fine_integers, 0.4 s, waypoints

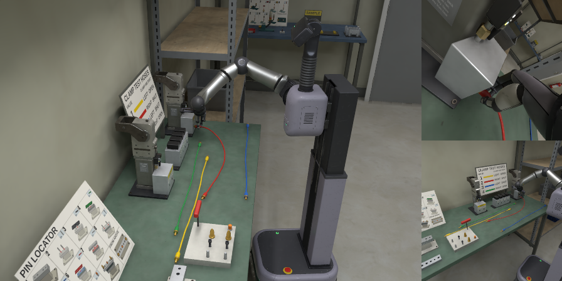R 525 -278 900, 3 -1 -100, -24 -97 0, 8, tips 13 27 104, 19 48 106, 4 47 105, -9 36 47. Base. Camera 563 1704 1893, -5 -88 -48, -100 5 1
52462,-27823,89965,31152,-3818,412,834,1268,2675,10433,1937,4845,10583,407,4693,10498,-865,3582,4716,0,0,0

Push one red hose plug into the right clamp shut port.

52848,-27798,90049,31231,-3289,396,2,1771,6544,8241,1509,2607,9460,348,2815,9405,-861,3491,4790,53,-5,-2
